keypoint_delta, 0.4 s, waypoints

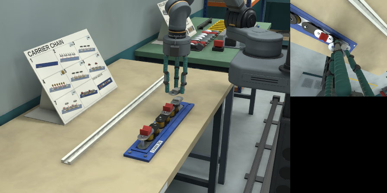R 115 508 1298, 0 100 1, -76 0 65, 49. Base. Camera 1471, 0 39 92, 100 0 0

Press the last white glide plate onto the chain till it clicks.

R447511394497500513498499484 B500500500
